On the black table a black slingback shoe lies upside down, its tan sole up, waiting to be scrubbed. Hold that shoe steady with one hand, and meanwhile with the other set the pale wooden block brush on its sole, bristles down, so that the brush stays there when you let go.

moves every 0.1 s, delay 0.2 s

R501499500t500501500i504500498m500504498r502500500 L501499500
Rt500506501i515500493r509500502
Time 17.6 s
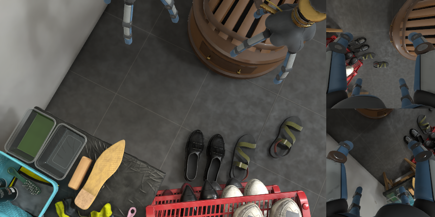C579 R485690364504600493469495405195t500390679i609500679m500609679r391500679e552632446 L584697338493600500477498597195t500610679i610500679m500390679r390500679e668630405

Rt500531508i516500492r520500505
Rt500531508i515500492m500501500r520500505 L500500501
Rt500531505i513500492r520500504
Rt500529501i512500491r520500502
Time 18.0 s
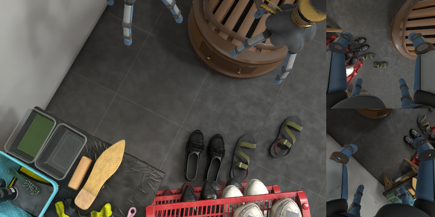C579 R485690364504600493469495405183t500410685i623500672m500613677r404500682e551632446 L584697338493600501477498597195t500610679i610500679m500390679r390500679e668630405

Rt500522500i511500492r520500501
Rt500516498i507500494r520500500
Rt500510498r520500499
Rt500508497r520500498
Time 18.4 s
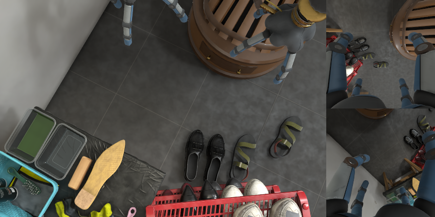C579 R485690364504600493469495405147t500446687i639500662m500613678r432500685e551632446 L584697338493600501477498597195t500610679i610500679m500390679r390500679e668630405

Rt500507497r519500497
Rt500507497r519500496
Rt500507496r519500495
Rt500506496r518500494
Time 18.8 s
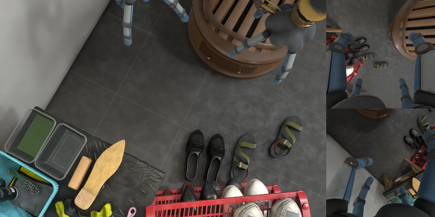C579 R485690364504600493469495405137t500457683i639500661m500613678r456500682e551632446 L584697338493600501477498597195t500610679i610500679m500390679r390500679e668630405

Rr518500493
Rr517500492
R501499501r516500491
Rr516500490
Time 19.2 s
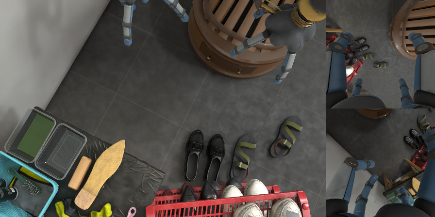C579 R485690364504600493469495405131t500463679i639500661m500613678r479500674e551632446 L584697338493600501477498597195t500610679i610500679m500390679r390500679e668630405

R501499501r515500489
Rr514500489
Rr514500488
Rr513500487 Li497500500m500503500r503500500
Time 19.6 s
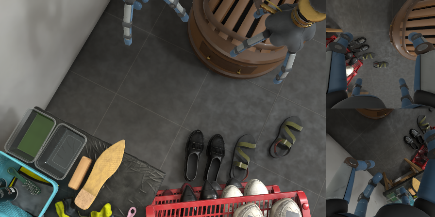C579 R486689365504600493469495405131t500463679i639500661m500613678r498500661e552632447 L584697338493600501477498597195t500610679i610500679m500390679r390500679e668630405

Rr512500487 Li480500506m500520506r520500506
Rr511500486 Li480500505m500520505r520500505
Rr510500486 Li480500504m500520504r520500504
Rr509500485 Li480500503m500520503r520500503
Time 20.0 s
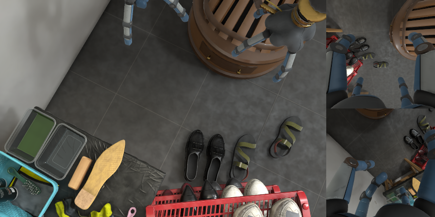C579 R486690365504600493469495405131t500463679i639500661m500613678r513500645e552632447 L584697338493600501477498597185t500610679i595500683m500405683r405500683e668630405

Rr508500485 Li480500502m500520502r520500502
Rr507500485 Li480500501m500520501r520500501
Rr505500487 Li480500500m500520500r520500500
Rr502500490 Li481500499m500520499r519500499
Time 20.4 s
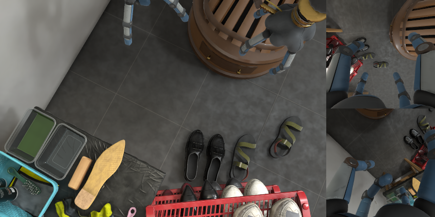C579 R486690365504600493469495405131t500463679i639500661m500613678r523500628e552632447 L584697338493600501477498597164t500610679i574500686m500426686r426500686e668630405

Rr500500492 Li485500498m500520498r515500498
Li490500497m500519496r510500497
Rr500500497 Li494500497m500519495r506500497
Li494500497m500519494r506500497
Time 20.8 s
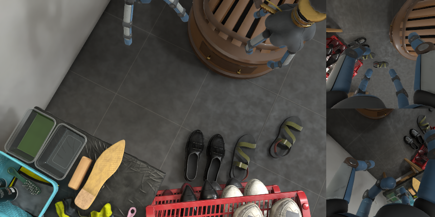C579 R485690365504600493469495405131t500463679i639500661m500613678r526500615e552632447 L584697338493600501477498597137t500610679i551500684m500454684r449500684e668630405

Li494500497m500518493r506500497
Li495500497m500517492r505500497
L502499501m500517491
Lm500516491
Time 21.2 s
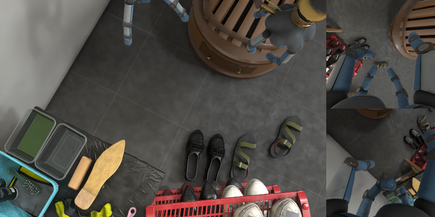C579 R485690365504600493469495405131t500463679i639500661m500613678r526500614e552632447 L584697338493600501477498597116t500610679i544500680m500474677r456500680e668630405

Lm500515490
Lm500515489
Lm500514488
Lm500513488
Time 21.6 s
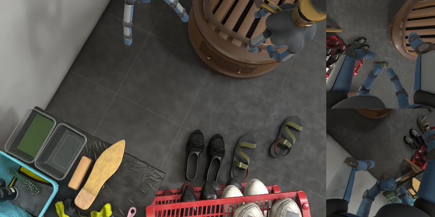C579 R486689365504600493469495405131t500463679i639500661m500613678r526500614e552632447 L584697338493600501477498597097t500610679i542500679m500494665r458500679e668630406

R499496496498500501500 L496497498497503500500m500512487
R495491488496501503500 L488492495494507500500m500512486
R491485479495502504500 L480487492492509501500m500511486
R488480471495502504500 L472483488491510501500m500510486
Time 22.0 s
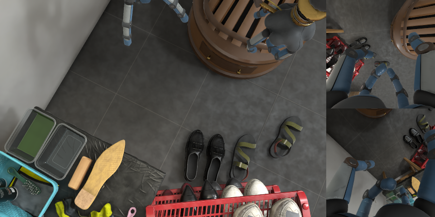C579 R484688362502600490469491405131t500463679i639500661m500613678r526500614e551632446 L582696337493600497482502598078t500610679i542500679m500512647r458500679e668630404

R485477465494501504500 L467480485491509500500m500509485
R483475461494501504500 L464479484492509500500m500508485
R483474460495502504500 L463478483492509501500m500506487
R483474460495502504500 L463477483492509501500m500503489
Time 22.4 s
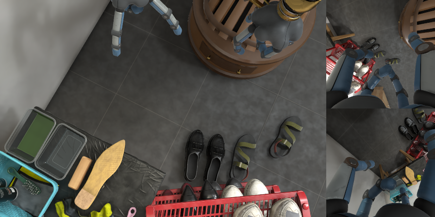C579 R479680349497598483467483407131t500463679i639500661m500613678r526500614e548632440 L570688331491599486495513599068t500610679i542500679m500523631r458500679e663631399

R483473460495501504500 L463476484492509501500m500501492
R483473460495501504500 L463477483493508501500m500500493
R483473460495501504500 L463477483493508501500m500499495
R483473460495501504500 L463477483493508501500
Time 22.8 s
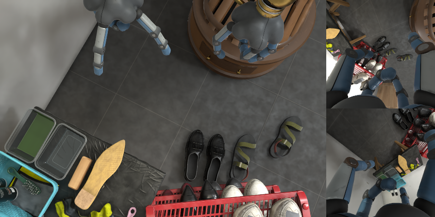C579 R469667328490596476466474410131t500463679i639500661m500613678r526500614e538629424 L550677321488596475510526596064t500610679i542500679m500527617r458500679e650631385

R483473460495501503500 L463477483493507501500
R483473460495501503500 L463477483494507501500
R483473460496501503500 L463477483494507501500
R484473460496501503500 L463476483494507501500
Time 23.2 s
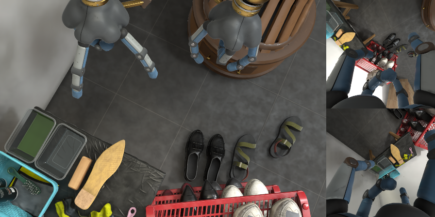C579 R462657311486594470466467412131t500463679i639500661m500613678r526500614e532626413 L535668314485593468519535592065t500610679i542500679m500526614r458500679e641629377

R484473460495501504500 L463476483494507501500
R484473460496501504500 L463477483495506501500
R483473460496501503500 L464477483495506501500
R483472460496501502500 L464476483495506501500
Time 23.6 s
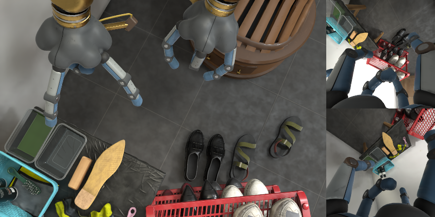C579 R453644290481592465466460415131t500463679i639500661m500613678r526500614e523617395 L516657305481590461529543585065t500610679i542500679m500526614r458500679e624623364

R484473460496501502500 L463476483495505501500
R484473460497501503500 L463476483496505501500
R483473460497501503500 L464477483496505501500
R483472460497500502500 L464477482497504501500
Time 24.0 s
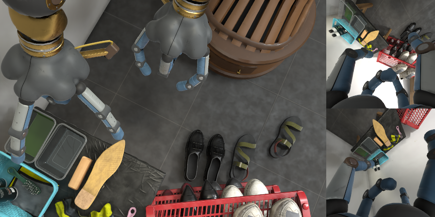C579 R445633272478589461466455417131t500463679i639500661m500613678r526500614e515605381 L499647296478587456536549579065t500610679i542500679m500526614r458500679e611615355

R485473462497500502500 L473482487498503501500
R486476466e480466478 L489490495
R491483478498501502500e482476487 L500497500
R496491493
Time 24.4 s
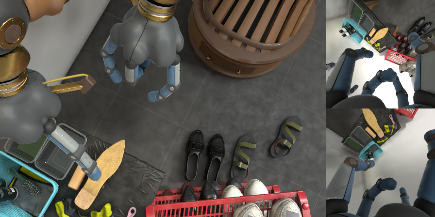C579 R438622254476588459467452419131t500463679i639500661m500613678r526500614e507590369 L487640290476586454539552576065t500610679i542500679m500526614r458500679e601607350

R502498500
hold
hold
hold
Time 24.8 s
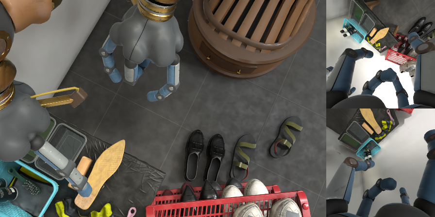C579 R437620252474587458467451419131t500463679i639500661m500613678r526500614e506589368 L487640291475585454539552576065t500610679i542500679m500526614r458500679e602607350

hold
L502499500
hold
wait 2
R501499501
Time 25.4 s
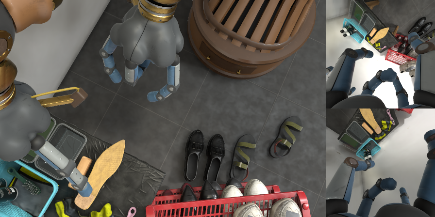C579 R437620252474587458467451420131t500463679i639500661m500613678r526500614e506589368 L487640290475585454539552576065t500610679i542500679m500526614r458500679e602607350

R501502501e497499498 L502502500e499502498
R501505501e498503498 L502506500e499506498
R501508501e498507497 L501509500e499509498
R502511500e498509497 L501511501e498512498
R502515500e498512498 L501514501e499515499
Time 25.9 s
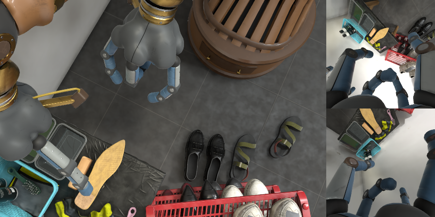C579 R436622252474587458467451420131t500463679i639500661m500613678r526500614e506590368 L487642290475585454539552576065t500610679i542500679m500526614r458500679e602609350

R501517501e499515498 L501518501e499517499
R501520501e499517498 L501521500e499519499
R502523501e499518498 L501523500e500520499
R501524501e499518499 L501524500e500520500
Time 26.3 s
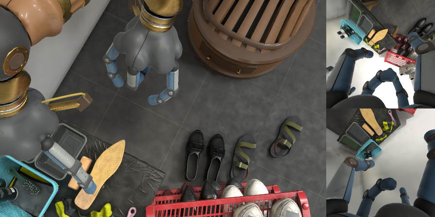C579 R436630252474587458467451420131t500463679i639500661m500613678r526500614e506597368 L487650290475585454539552576065t500610679i542500679m500526614r458500679e602616350

R501520501e499517498 L502520500e499519499
R502519501e499517498 L502518501e499519499
R502518500e499516498 L501518501e499519499
R501519500e498516497 L501519501e499519499
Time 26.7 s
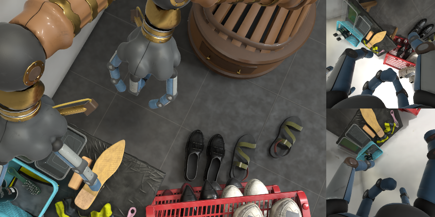C579 R436640252474587458467451420131t500463679i639500661m500613678r526500614e506607368 L487660290475585454539552576065t500610679i542500679m500526614r458500679e602625350

R501518501e498517498 L501519500e499519498
R502519501e499518498 L501520500e499519499
R502518501e499517498 L501518500e499519499
R501519501e499517498 L501519501e499519499
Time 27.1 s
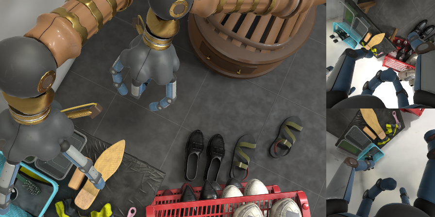C579 R436651252474587458467451420131t500463679i639500661m500613678r526500614e506618368 L487671290475585454539552576065t500610679i542500679m500526614r458500679e602637350

R501518501e498517498 L501518500e499519499
R501519500e499517498 L501520500e499519499
R501519500e499517497 L501519500e499519499
R502518501e499517498 L501518501e499519499
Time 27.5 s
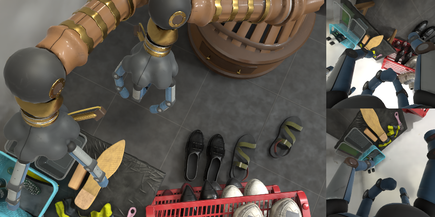C579 R437658252474587458467451420131t500463679i639500661m500613678r526500614e506625369 L487679290475585454539552576065t500610679i542500679m500526614r458500679e602643350

R502517501e498517498 L501517501e499519498
R501519501e498517498 L501520500e500520499
R501520500e499517498 L501520500e499520499
R501521500e499518498 L501520501e500520499
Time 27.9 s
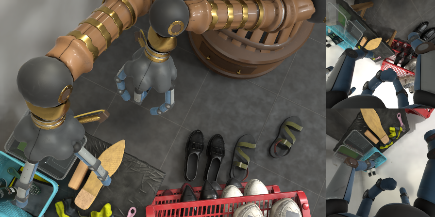C579 R437667252474587458467451420131t500463679i639500661m500613678r526500614e506634368 L487688290475585454539552576065t500610679i542500679m500526614r458500679e602652350

R501519501e499518498 L501519500e499520499
R501520501e499518498 L501521500e499520499
R501519501e499518498 L501519501e499520499
R501519501e499518498 L501520500e500520499
